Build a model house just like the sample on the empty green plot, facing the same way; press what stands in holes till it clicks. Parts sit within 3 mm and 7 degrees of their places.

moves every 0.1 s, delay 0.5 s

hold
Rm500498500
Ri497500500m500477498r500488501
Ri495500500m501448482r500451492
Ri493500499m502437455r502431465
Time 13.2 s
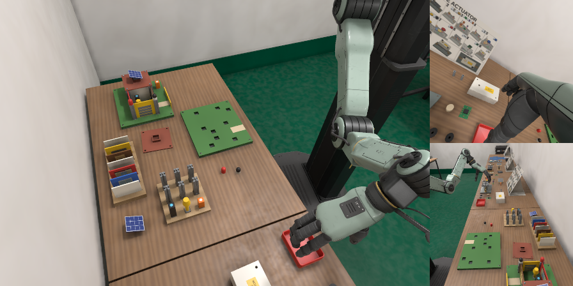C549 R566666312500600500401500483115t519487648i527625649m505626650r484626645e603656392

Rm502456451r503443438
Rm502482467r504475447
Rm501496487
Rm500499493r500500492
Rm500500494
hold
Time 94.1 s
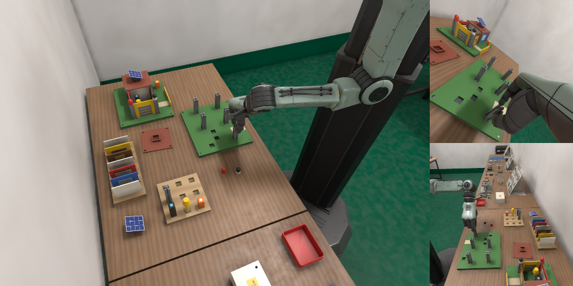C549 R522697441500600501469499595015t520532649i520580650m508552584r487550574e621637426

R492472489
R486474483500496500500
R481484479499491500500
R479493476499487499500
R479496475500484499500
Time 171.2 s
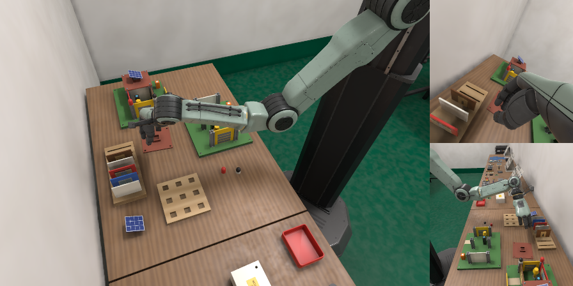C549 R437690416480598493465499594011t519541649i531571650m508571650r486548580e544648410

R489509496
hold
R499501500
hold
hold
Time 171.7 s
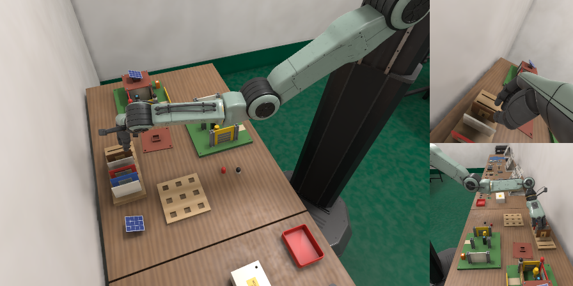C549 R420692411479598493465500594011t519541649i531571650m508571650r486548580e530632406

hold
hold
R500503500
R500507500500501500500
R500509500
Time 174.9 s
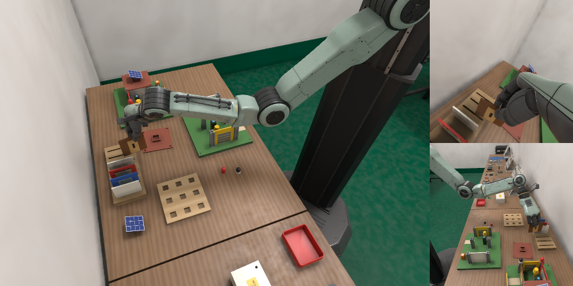C549 R436684418482598490445499584000t520547648i531565650m509565650r486550570e548652414

R534494517500482499500
R534494517500482499500
R534494517500482499500
R534494517500482499500
R534494517499482499500
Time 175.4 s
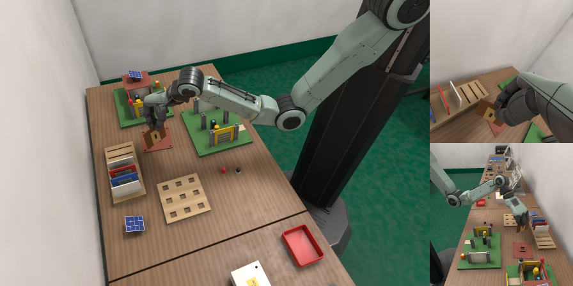C549 R453680426487598487422498563000t520547648i531565650m509565650r486551568e566664423

R534494517499482499500
R534493517499482500500
R534494517499482500500
R534494517498482499500
R534494517498482499500
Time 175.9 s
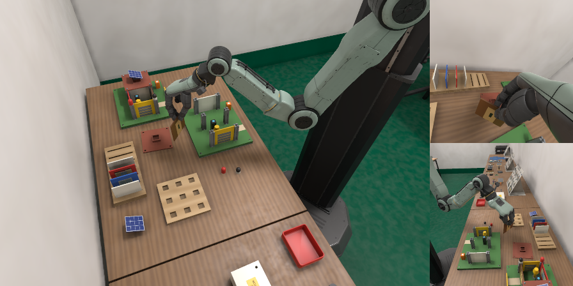C549 R472677435492598484406498533000t520547648i531565650m509565650r486551568e579669429

R533494517498482500500
R533495518498482500500
R534496518498482499500
R534499517498485499500
R534503517498489499500
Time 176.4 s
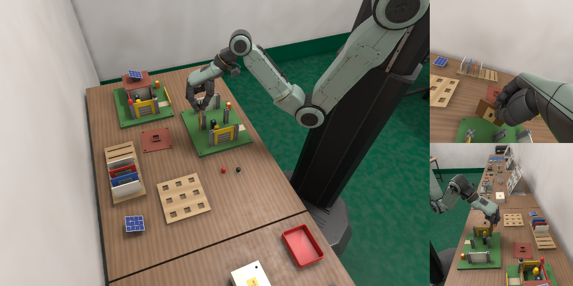C549 R492673444497598481400497499000t520547648i531565650m509565650r486551568e587671435

R526508513499494499500
R515512507
R506511503
hold
Ri499494498m498492496r500501499
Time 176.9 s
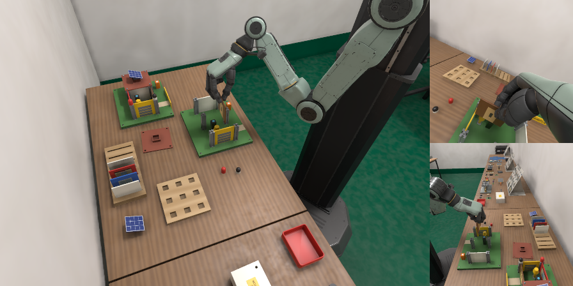C549 R511671453502598478405495469000t520547648i531565650m509565650r486551568e591671439

hold
hold
R500502501499500501500
R500504502498499502500
R500504502
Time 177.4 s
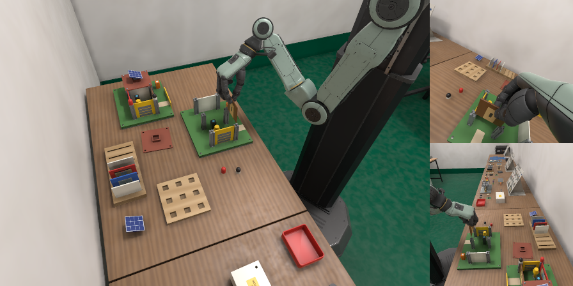C549 R517675455503597478406496466000t520547648i531565650m509565650r486551568e595672438

R500504501500500501500
R500505500
R500506499
R500505500
R500504501
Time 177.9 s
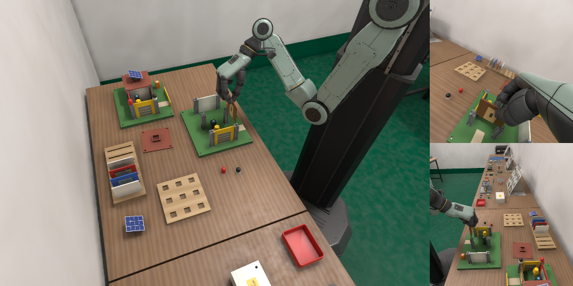C549 R517676456502597476406494465000t519547648i531566650m507565650r486552567e595672438

hold
hold
R500500501
R500497501t499514495i498493497m500493496
R500495501
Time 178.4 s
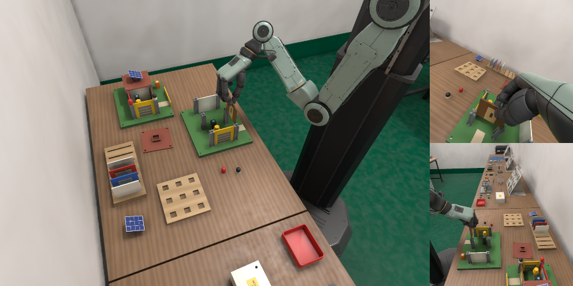C549 R517678456501597476407493465000t520548648i531566650m507565650r486552567e596672437

R500494500
R500496500
hold
hold
hold
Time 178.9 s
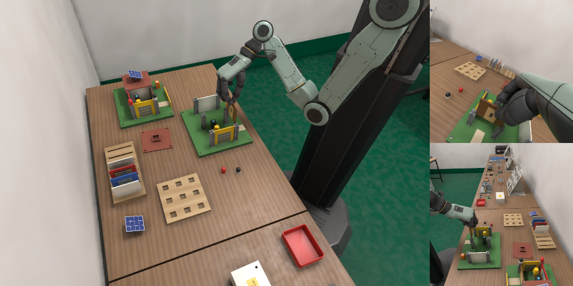C549 R517677456502597476406493465000t519548648i531566650m507565650r486552567e596672438

hold
R500501500499500500500
R500502500497499499500
R500503500
R500503500
R500505499
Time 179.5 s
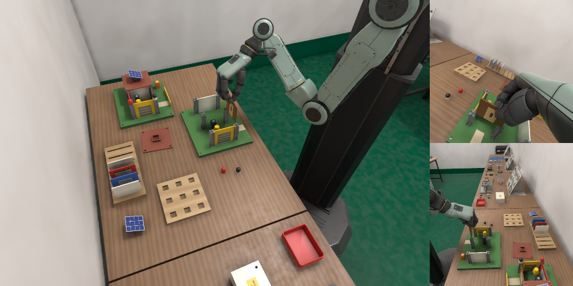C549 R517676456502597476406493465000t519548648i530566650m508565650r486552567e595672438

R500506499
R501504500
hold
R500500500
hold
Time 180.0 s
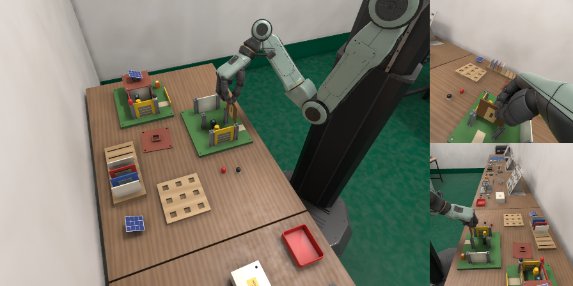C549 R517677456503596474407493465000t519548648i530566650m508565650r486552567e595672438

R500501500
R500506500
R500513500
R500521500
R500527500
R500529500
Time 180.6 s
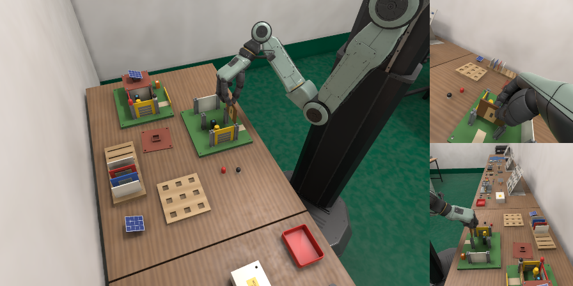C549 R517679456503596474407493465000t519548648i530566650m508565650r486552567e596672438

R501527500
R501521500
R500514500
R500506500
hold
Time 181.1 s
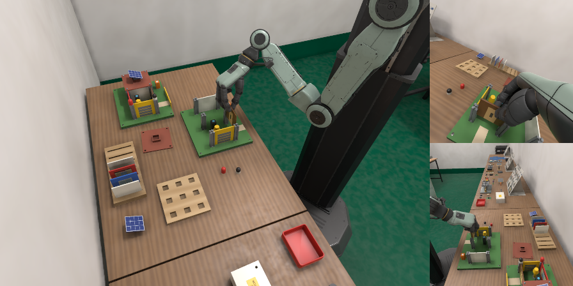C549 R517689456503596474407493465000t519548648i530566650m508565650r486552567e600673434

hold
hold
R500501499t500507498i500496499m500496498
Rt499500500i500499500m500499500
Rt500499500i500501500m500501500
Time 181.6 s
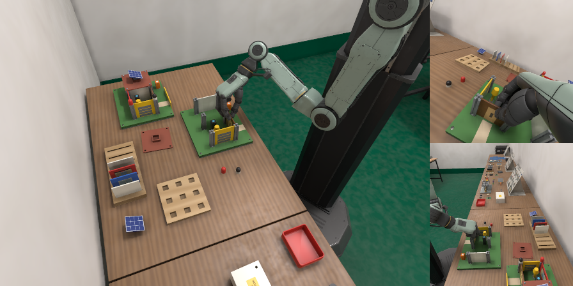C549 R517697456503596474407493465000t519548648i530566650m508565650r486552567e602674432

hold
R500501500t500500499i500501500m500501500
Rt500499500i500502500m500501500
Rt500496500i500504500m500504500
hold
Ri500501500r500499504
Ri500501500r500498506
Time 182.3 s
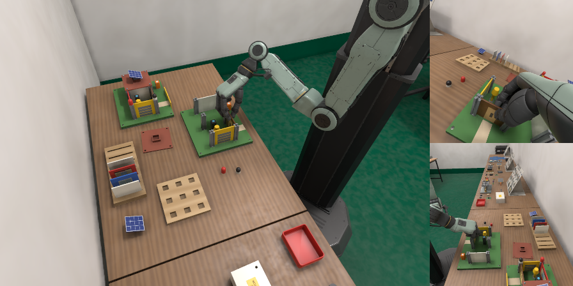C549 R517698456503596474407493465003t519546648i531567650m508567650r486552567e602674432

R500495500r500499506
R500486500t500499500r500499507
R494479497r500499506
R483476490r500499505
R474480485501505499500
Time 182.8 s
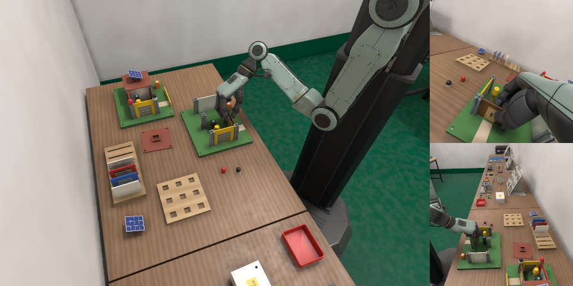C549 R517698456503596474407493465010t519542648i531571650m508571650r486551569e602674432

R470488482502512499500
R469495481502516499500
R468498480502517499500
R468500480502518500500
R468501481501518500500
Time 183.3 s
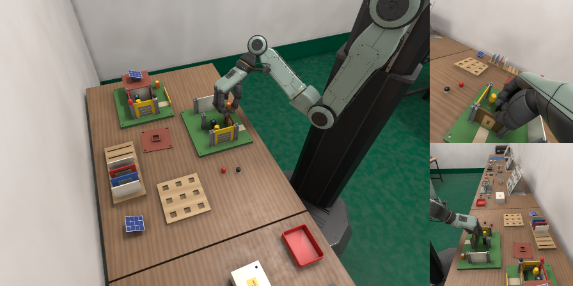C549 R512688453503597474406493466011t519541648i531572650m508571650r486549579e597673435

R468502481501518500500
R467502481502518500500
R468502480502518500500
R468502480501518500500
R468502481501518500500
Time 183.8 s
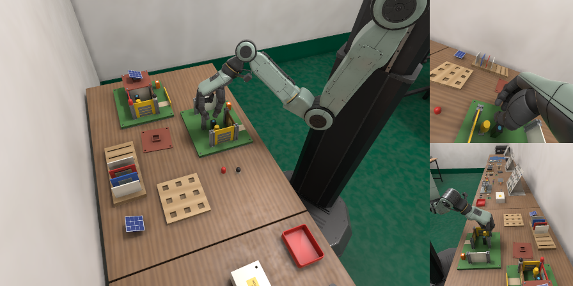C549 R492687442498597478400498499011t519541648i531572650m508571650r486549579e594673431

R467502481501518501500
R468502481501518501500
R468502480501518500500
R468502480501518500500
R468502481500517501500
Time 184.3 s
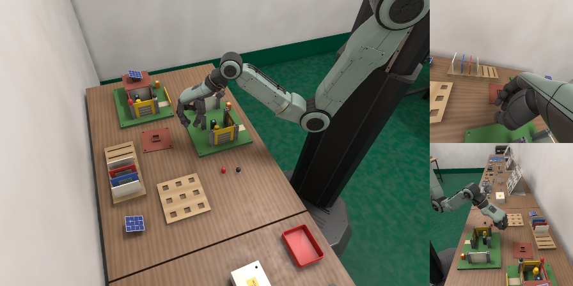C549 R474688432493598481405499532011t519541648i531572650m508571650r486549579e584671427

R468502481500517501500
R468501481500518501500
R468501480500518501500
R468502480499517501500
R469502481499516501500
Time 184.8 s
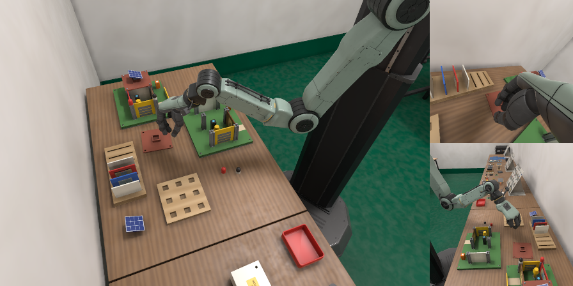C549 R458689422488598485420499559011t519541648i531572650m508571650r486549579e569665421

R472502483499516501500
R474502484499514501500
R476503486500510501500
R477503487500508501500
R480504488499506501500
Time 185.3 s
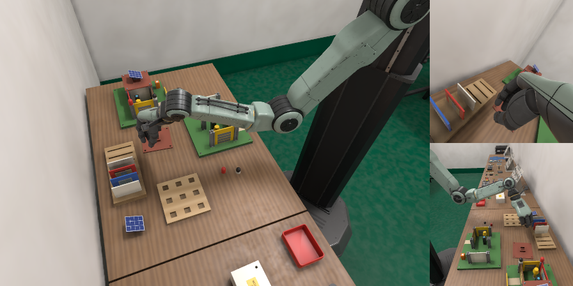C549 R439690412483598489444499583011t519541648i531572650m508571650r486549579e550653411

R485506490
R491507494
R496504498
hold
R500500500
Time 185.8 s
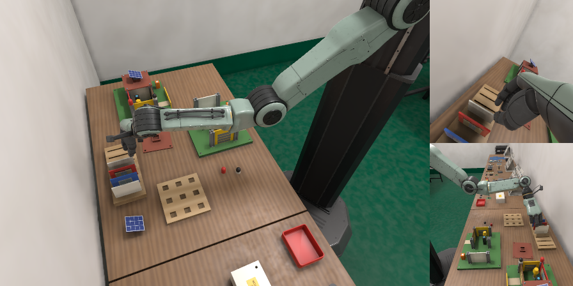C549 R425692404479598492463500593011t519541648i531572650m508571650r486549579e534636403

hold
hold
R500503500500501500500
R500507500
R499513500
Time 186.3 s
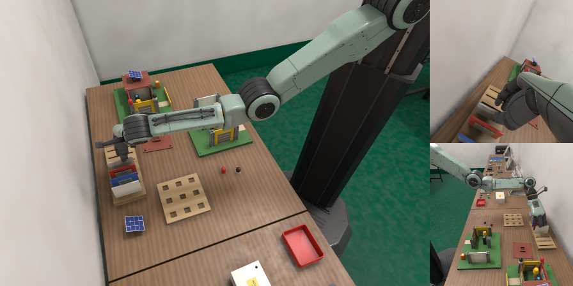C549 R422694402479597492464500593011t519541648i531572650m508571650r486549579e531632402

R500516500
R500511500
hold
hold
hold
Rt501501500i500499500m500498500
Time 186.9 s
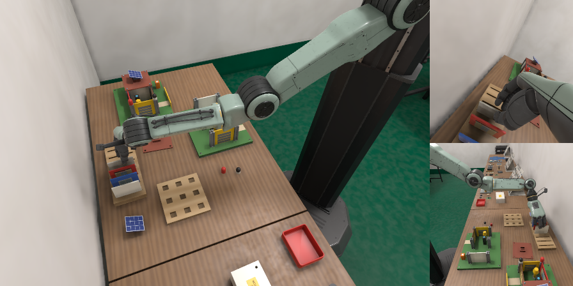C549 R421698402479597492465500594011t519541648i531572650m508571650r486549579e530630402

Rt501504500i500495500m500495500
hold
Rt500504500i500495500m500495500
Rt500504500i500495500m500495500
Rt500499500m500499500
Rt500505498i499498499m500498498r500500499
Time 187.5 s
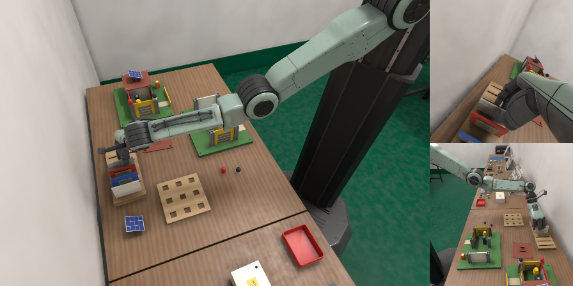C549 R421700402479597492465500594010t519541648i531571650m508570650r486549579e530630402

Rt501512496i499497498m500495497r500500496
R500499500t501516494i498495497m500493496
R500491500t502514495r500500496
R501483501i499494498m499492497r500500497
R506479504i499493498r500500497
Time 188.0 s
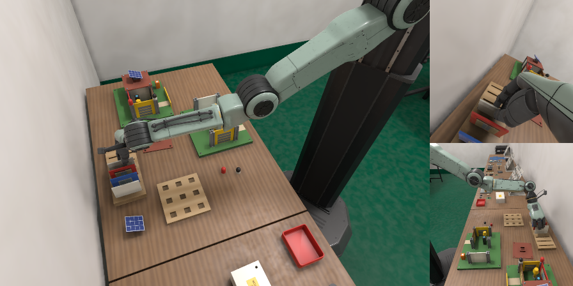C549 R421700402479597492465500594002t520544649i531564650m508565651r486549579e530630402

R511478508t501513496r500501497
R515478511m499493496r500501497
R520482514
R526487518r500501497
R530489521501500500500
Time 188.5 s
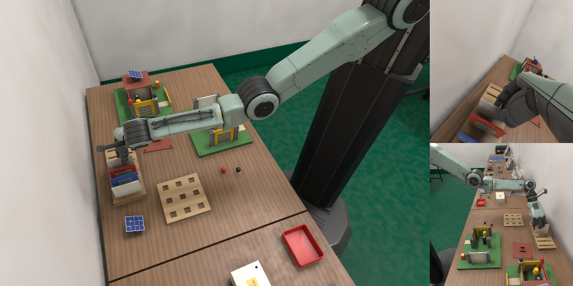C549 R422694402479597492465500594000t520547648i531565650m508564650r486549573e532633402

R534489524
R537490527r500501499
R540491529501500499500
R541491530
R541491530501501500500
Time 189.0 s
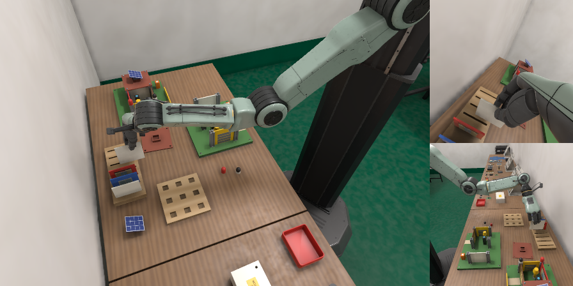C549 R433685410478597492465500594000t520547648i531565650m508564650r486550569e544647408

R541491530502501500500
R541491530
R541491530
R541492530
R541492530501500500500
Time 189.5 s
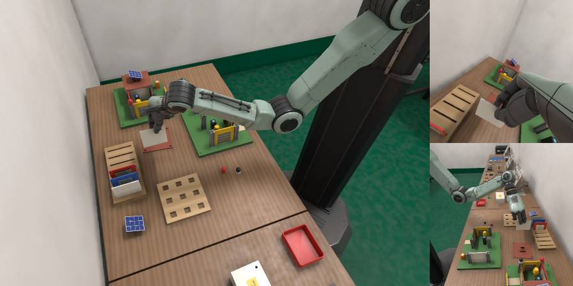C549 R456679426477597493465498594000t520547648i531565650m508564650r486551568e561661416

R541491530502501500500
R541491529
R539494528
R536497527501500499500
R533501524
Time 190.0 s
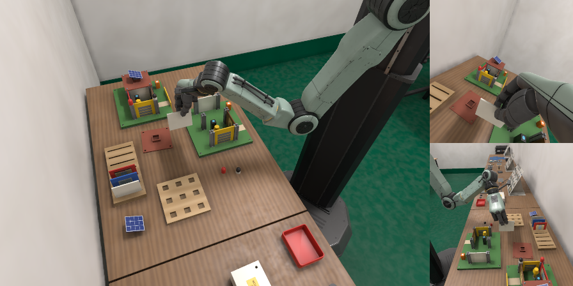C549 R477674441477597495465497594000t520547648i531565650m508564650r486551568e578669422

R529505521
R518510513
R508512506
R502508501
hold
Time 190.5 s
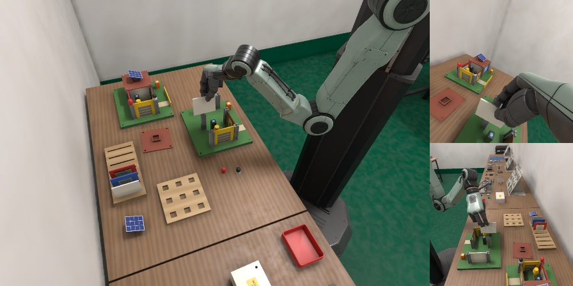C549 R500671457477597496465495594000t520547648i531565650m508564650r486551568e594673426

R500500500
hold
hold
hold
R500502501501499502500
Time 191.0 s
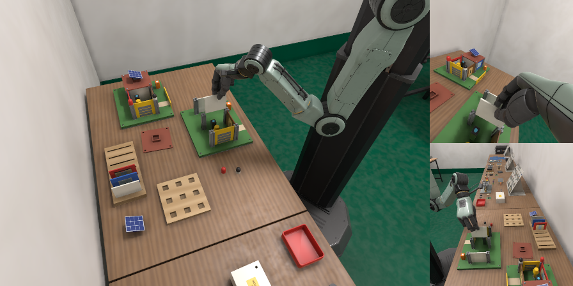C549 R505675461477597497465495594000t520547648i531565650m508564650r486551568e600674426

R500504502502498503500
R501503501502499502500
R501502500
R500502500
R499502500
R500504500
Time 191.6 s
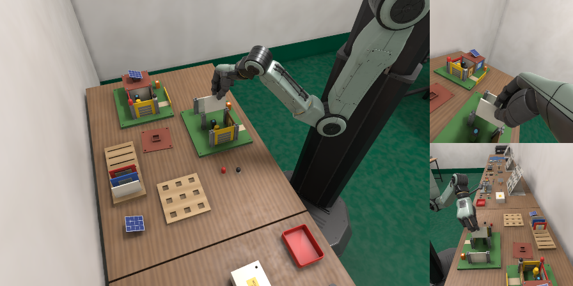C549 R505676462475597498464493593000t520547648i531565650m508564650r486551568e603674425

R501506500
R501505500
hold
hold
hold
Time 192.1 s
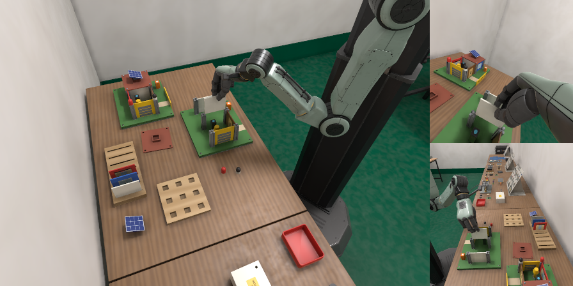C549 R505678462475597499464492593000t520547648i531565650m508564650r486551568e605674425

R500506500
R500513500
R500521500
R500527500
R500529500
R500527500
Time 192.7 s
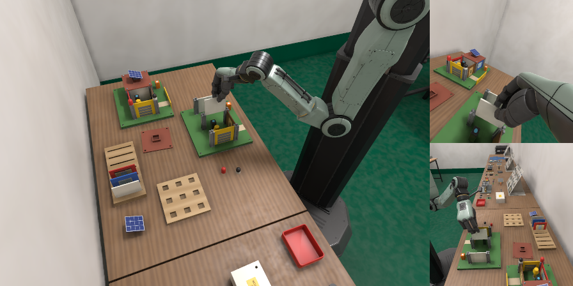C549 R505679462474597499464492593000t520547648i531565650m508564650r486551568e606674425

R501521500
R500514500
R500507500
hold
hold
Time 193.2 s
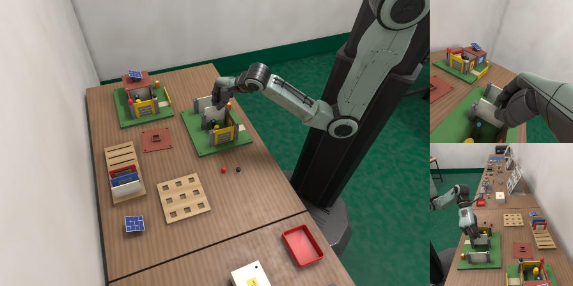C549 R505692462475597498464492593000t520546648i531565650m508564650r486551568e613674424

Rt500510497i499495498m500496498
Rt500503499i500498499m500499499
Rt500499500i500501500m500501500
hold
Rt500499500i500501500m500501500
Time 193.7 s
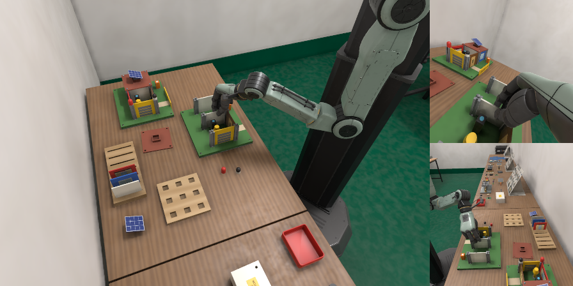C549 R505697461474597499464492593000t520546648i531565650m508565649r486551568e615674424

Ri500501500m500501500
Rt500498500i500503500m500503500
Rt500497500i500503500m500503500
hold
Ri500503500m500503500r500498505
R500498500r500497508
R500490500r500497508
R498481499r500499506
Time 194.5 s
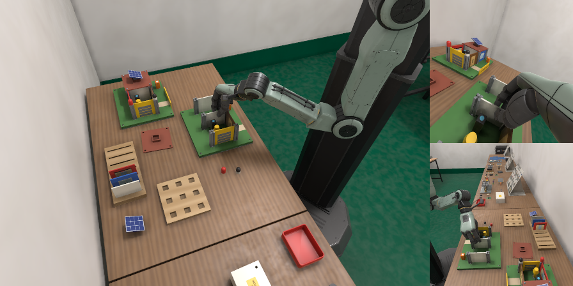C549 R505698462474597499464492593006t520543648i531568650m508568649r486551568e615674424

R487476489r500500504
R474477479
R465485471499500499500
R460494466r500500501
R458498464499500499500
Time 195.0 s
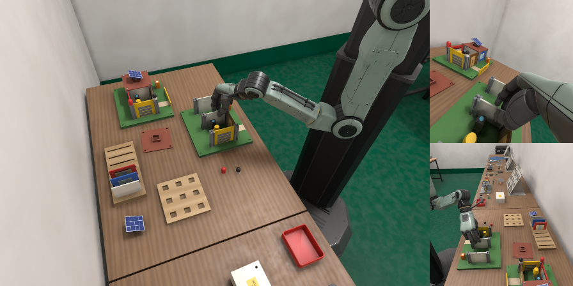C549 R505695462474597499464492593011t520541648i531571650m508571649r486548576e613674424

R459501464498500499500
R459502464
R459502465
R458502464498499500500
R458502464498499499500
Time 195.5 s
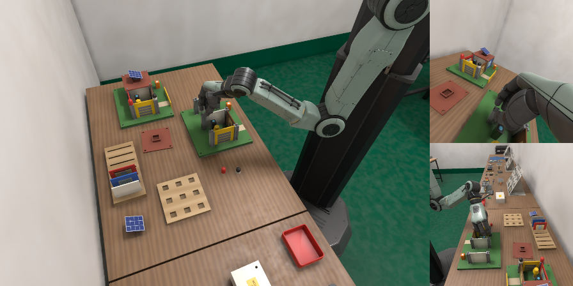C549 R488687448475597498465493593011t520541648i531571650m508571650r486548580e592672423

R459502465498500499500
R459502465
R459502465
R459502465498500500500
R462503468
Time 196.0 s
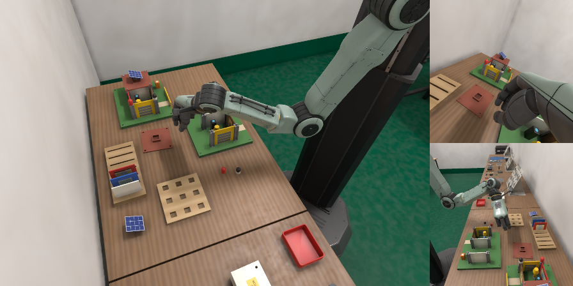C549 R463688426477597496464496593011t520541648i531571650m508571649r486548580e569665416

R465503470
R469503474499499500500
R472503477
R476505480499500501500
R482507485
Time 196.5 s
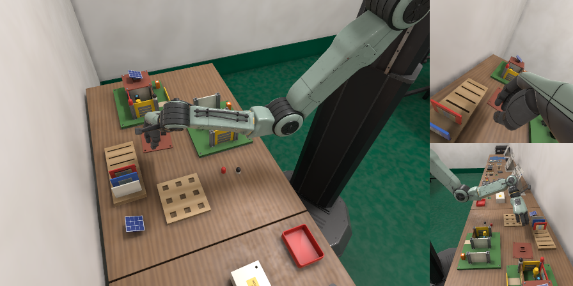C549 R442689408479598494465498594011t520541648i531571650m508571649r486548580e548651406

R489508491
R495505497499500500500
hold
R500500501
hold
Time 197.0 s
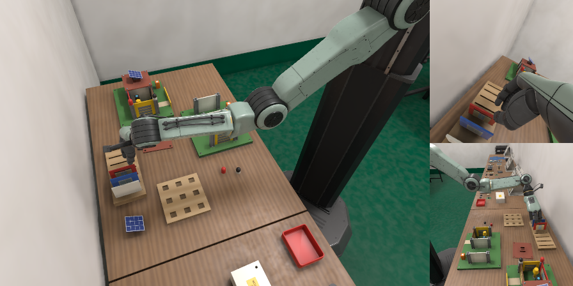C549 R427692395479598493465499594011t520541648i531571650m508571649r486548580e534634398

hold
R500504500
R500508500
R500514500
R500517500
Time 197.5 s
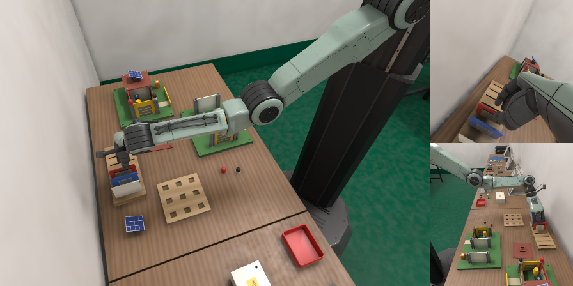C549 R425694393479598492465500594011t520541648i531571650m508571649r486548580e533632398

R500512500
hold
R501499500499500501500
R501499500
hold
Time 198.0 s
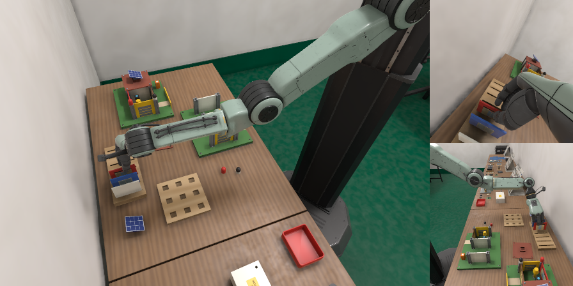C549 R425699393479598492465500594011t520541648i531571650m508571649r486548580e532631398

Rt500501500i500498500m500499500
Rt500504500i500495500m500496500
Ri500495500m500496500
Rt500504500i500495500m500496500
Rt500504500i500495500m500495500
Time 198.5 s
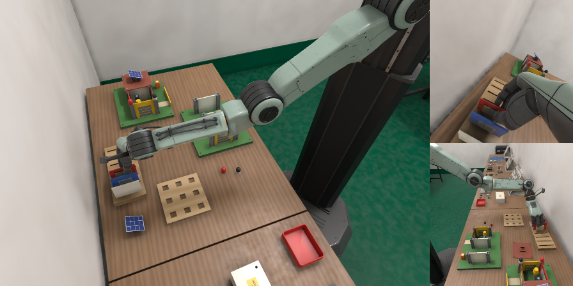C549 R425700393478597491465500594011t520541648i531571650m508571649r486548580e532632398

Rt500499500i500495500
Rt500503499i499498499m500499499
Rt501510497i499497498m500498498r500500497
Rt501516495i498495497m499496497r500500496
Rt501515495i498493497m499494497
